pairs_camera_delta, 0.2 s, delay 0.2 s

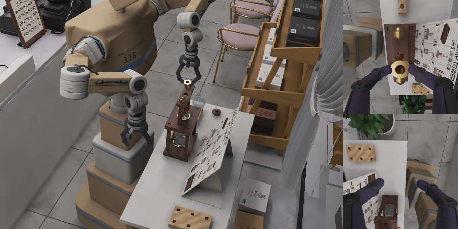R -139 123 1518, -5 75 66, -94 -26 21, 59, tips 0 -39 146, 0 37 147. L 73 -149 1780, -6 74 67, 95 24 -19, 28, tips 0 21 145, 0 -23 145. Base. Camera 1483, 5 -75 -66

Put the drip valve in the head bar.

R: position x=+1 y=-1 z=+1 grip=+1 thumb thumb_x=+0 thumb_y=+0 thumb_z=+0 index index_x=+0 index_y=+0 index_z=+0 | L: position x=-1 y=+11 z=+7 rotation rx=-0.6 ry=-0.1 rz=+0.0 grip=-15 thumb thumb_x=+0 thumb_y=-30 thumb_z=-15 index index_x=+0 index_y=+43 index_z=-24 | base forward=+0 left=+0 turn_left=+0.0
